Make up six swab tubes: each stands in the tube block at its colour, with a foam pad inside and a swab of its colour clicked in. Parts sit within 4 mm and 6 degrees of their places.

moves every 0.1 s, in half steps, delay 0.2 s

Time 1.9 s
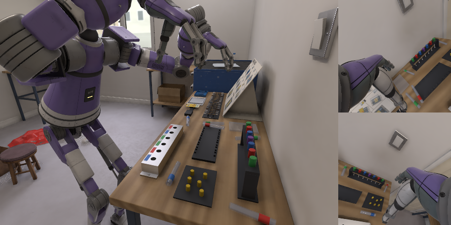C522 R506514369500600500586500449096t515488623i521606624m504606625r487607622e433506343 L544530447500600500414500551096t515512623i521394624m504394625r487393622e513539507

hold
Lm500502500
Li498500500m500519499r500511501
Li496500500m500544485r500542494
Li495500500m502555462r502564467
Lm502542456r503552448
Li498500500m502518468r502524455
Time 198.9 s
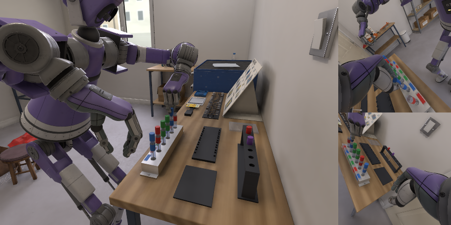C522 R473554336500600500598500521019t515530625i521564625m504564625r488564622e378508310 L500565419499600498547502588003t515466624i516440625m507456563r490458556e505528512

L500510500
L500510500
L500510500
L500508500
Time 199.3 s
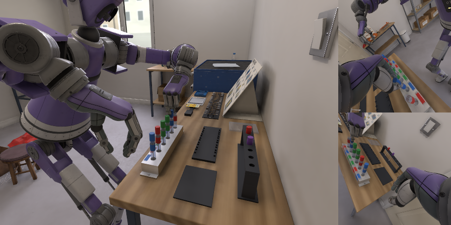C522 R473554336500600500598500521019t515530625i521564625m504564625r488564622e378508310 L500568419499600498547502588003t515466624i516440625m507456563r490458556e505529512

hold
hold
L500498500
L500492500
hold
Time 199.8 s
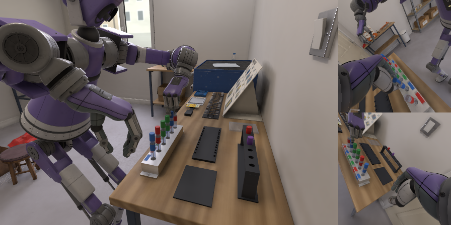C522 R473554336500600500598500521019t515530625i521564625m504564625r488564622e378508310 L500568419499600498547502588002t515466624i516440625m507456563r490458556e505529512

hold
hold
L500504500
L500508500
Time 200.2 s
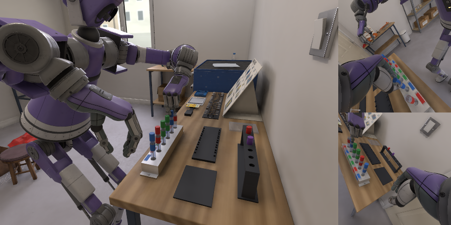C522 R473554336500600500598500521019t515530625i521564625m504564625r488564622e378508310 L500567419499600498547502588003t515466624i516440625m507456563r490458556e505529512

L500508500
hold
hold
L500502500500498500500t501492498i501509497
L500502500500496500500t500501500i500501500
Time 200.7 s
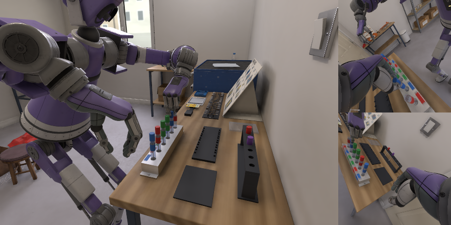C522 R473554336500600500598500521019t515530625i521564625m504564625r488564622e378508310 L500568419499600498547502588002t515466624i516440625m507456563r490458556e505529512

L500502500501494502500i500499500
L501502502500494500500t500501500i500498500
L501502502500494500500t501501500i500498500
L500498500500496500500t501502500i500497500
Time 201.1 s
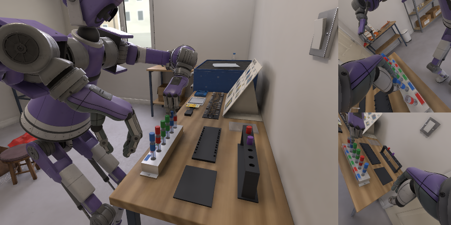C522 R473554336500600500598500521019t515530625i521564625m504564625r488564622e378508310 L500569419499600498544502590006t515468624i516438626m507456563r490458556e504529513

L500480500500498500500t500505500i499495500m500499503r500501504
L508464497500496500500m500501504r500502506
L539462482500490500500m500501508r500502506
L573470468500484500500m499500505r500501505
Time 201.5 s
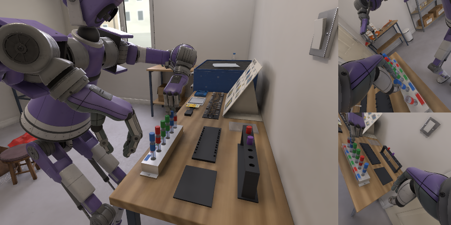C522 R473554336500600500598500521019t515530625i521564625m504564625r488564622e378508310 L501565419499600498541502591012t515472624i515434626m507456565r490459560e505528513

L593480462500482500500m499500504r500500504e523486457
L602488460502480499500m500500502e524486451
L602494460502480499500m500501503e524490447
L603498459502480499500m500500502r500500501
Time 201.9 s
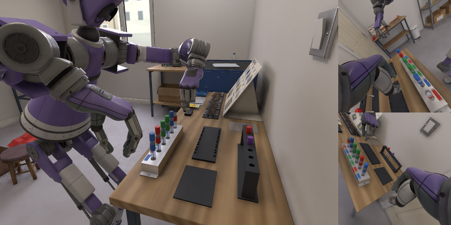C522 R473554336500600500598500521019t515530625i521564625m504564625r488564622e378508310 L519560412499600499529502596013t515473624i515432626m506457571r490460565e510525504

L602498457500478497500m500500502
L602500457500478497500m500499502
L607504457500478497500
L605506458500480497500e512486423
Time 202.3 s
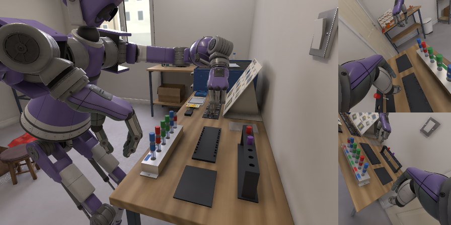C522 R473554336500600500598500521019t515530625i521564625m504564625r488564622e378508310 L542559403499600499513501599013t515473624i515432626m506457573r490460566e514524490

L592508464500482497500
L577510470500484497500
L551514479500488497500
L530512486
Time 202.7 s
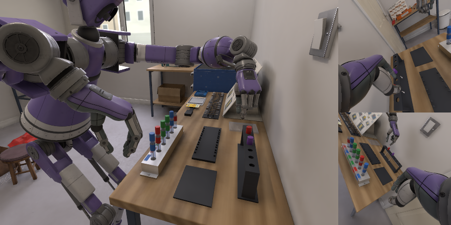C522 R473554336500600500598500520019t515530625i521564625m504564625r488564622e378508310 L561561395498600500500500600013t515473624i515432626m506457574r490460566e516522473

L514508495499496496500
hold
hold
hold
